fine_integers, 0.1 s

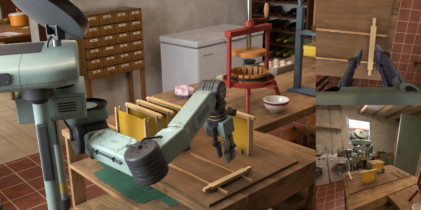R 665 -49 934, 21 15 -97, 56 -83 -1, 33. Base. Camera 243 -1408 1583, 14 94 -31, 99 -16 -5
66462,-4908,93406,-29006,-8915,-3713,3334,0,0,0

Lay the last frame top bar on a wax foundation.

67452,-6067,90706,-29418,-7945,-3869,3333,-5,-1,0
